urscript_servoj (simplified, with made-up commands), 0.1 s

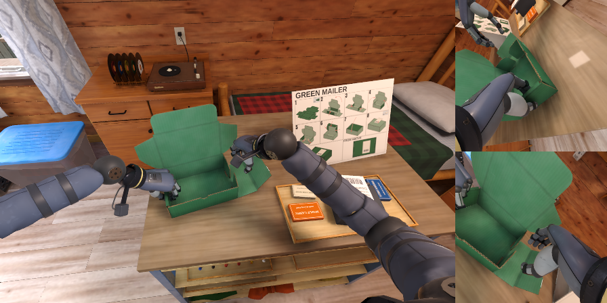R joints 29 33 -32 116 28 -78 26, 544 -155 128, 11 3 -99, 95 29 11, 46, tips 15 16 124, 21 76 125, 4 78 125, -12 79 122, -28 79 109. L joints 65 41 -86 93 88 -44 -45, 524 98 39, 15 3 -99, -7 100 2, 3, tips 15 -39 125, 23 -58 124, 7 -57 123, -10 -43 55, -22 -42 51. Torso joints 759. Base. Head -12 46. Camera 128 -18 631, 68 -15 -72, -22 -98 0
right: servoj([0.5076, 0.5819, -0.5634, 2.0182, 0.4949, -1.3679, 0.4602])
right: rq_move(132)
right: set_thumb([0.015, 0.016, 0.124])
right: set_index([0.021, 0.076, 0.125])
right: set_middle([0.004, 0.078, 0.125])
right: set_ring([-0.012, 0.079, 0.122])
right: set_little([-0.028, 0.079, 0.109])
left: servoj([1.1270, 0.7193, -1.5080, 1.6184, 1.5383, -0.7764, -0.7816])
left: rq_move(246)
left: set_thumb([0.015, -0.039, 0.125])
left: set_index([0.023, -0.058, 0.124])
left: set_middle([0.007, -0.057, 0.123])
left: set_ring([-0.010, -0.043, 0.055])
left: set_little([-0.022, -0.042, 0.051])
set_torso([0.759])
set_base([0.000, 0.000, 0.0000])
set_head([-0.2181, 0.8027])

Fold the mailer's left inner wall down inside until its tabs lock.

right: servoj([0.4790, 0.6572, -0.5398, 2.0283, 0.6285, -1.2289, 0.3085])
right: rq_move(146)
right: set_thumb([0.015, 0.019, 0.124])
right: set_index([0.021, 0.074, 0.125])
right: set_middle([0.004, 0.075, 0.125])
right: set_ring([-0.012, 0.075, 0.122])
right: set_little([-0.028, 0.077, 0.109])
left: servoj([1.1145, 0.7242, -1.5020, 1.6088, 1.5702, -0.7798, -0.8269])
left: rq_move(255)
left: set_thumb([0.019, -0.073, 0.107])
left: set_index([0.021, -0.046, 0.120])
left: set_middle([0.006, -0.046, 0.118])
left: set_ring([-0.010, -0.043, 0.057])
